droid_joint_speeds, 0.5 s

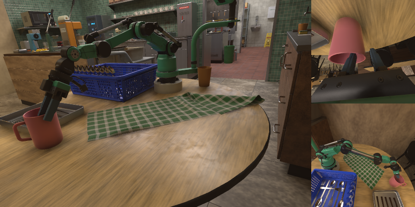R joints 50 64 104 -3 54 5, 370 -446 98, 35 -47 -81, 80 59 0, 32. Camera 868 -243 278, -91 18 -36, 22 97 -8

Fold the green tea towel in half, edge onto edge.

[-0.01, -0.54, 0.09, 0.09, 0.28, -0.27, 0.05]
